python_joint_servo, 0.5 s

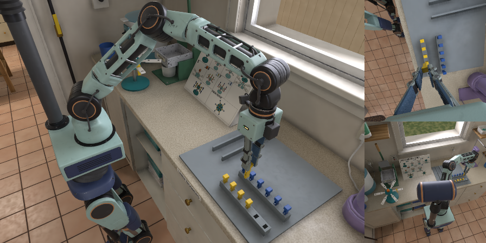R joints 20 43 -57 77 36 78 11, 372 -451 234, 0 -1 -100, 100 6 0, 19. Torso joints 431. Base. Camera -54 -780 793, 40 67 -63, 86 -51 0
arm.servo_j([0.344, 0.755, -0.990, 1.335, 0.627, 1.363, 0.190])
arm.gripper.move(0.019)
torso.move(0.431)
base.move(0.000, 0.000, 0.000)

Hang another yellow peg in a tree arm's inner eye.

arm.servo_j([-0.002, 0.501, -1.062, 1.701, 0.463, 1.214, 0.100])
arm.gripper.move(0.000)
